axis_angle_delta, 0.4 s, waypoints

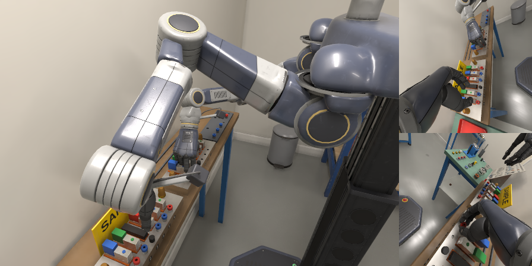R 400 78 51, -2 -4 -100, -21 98 -3, 7, tips 15 35 124, 24 56 126, 6 57 125, -10 43 56, -22 42 51. L 368 395 180, 0 0 -100, -57 82 0, 27, tips 15 -26 124, 24 -67 125, 6 -67 125, -10 -40 66, -21 -39 59. Base. Camera 156 661 581, 30 -80 -52, -93 -36 2

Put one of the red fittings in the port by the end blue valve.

right position: 0.0 0.1 -0.5; gripper: 0.0; thumb: 0.0 0.9 -0.2; index: -0.1 -0.6 -0.2; middle: 0.0 -0.4 -0.2; ring: 0.0 0.0 0.0; little: 0.0 0.0 0.0
left position: 0.0 0.0 0.0; gripper: 2.7; thumb: 0.0 0.0 0.0; ring: 0.0 0.0 -0.1; little: 0.0 0.0 0.0
base: 0.0 0.0 0.0
